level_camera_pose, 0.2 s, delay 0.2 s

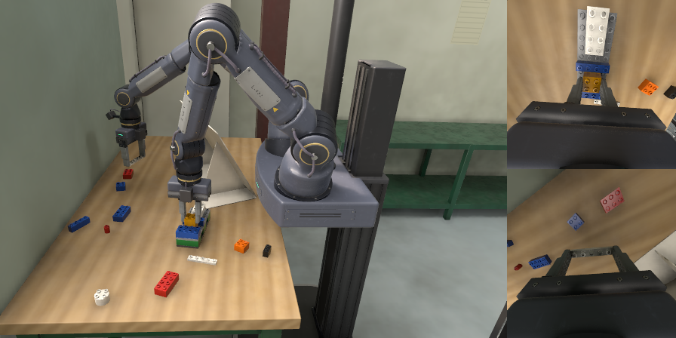R -401 522 1142, 0 100 0, 33 0 94, 79. L -155 567 845, -1 100 0, 99 1 -11, 30. Base. Camera 1439, 2 43 90, 100 -4 0
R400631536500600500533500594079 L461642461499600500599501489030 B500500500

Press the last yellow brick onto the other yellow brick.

R400631536500600500533500594069 L462643461499600500599501489000
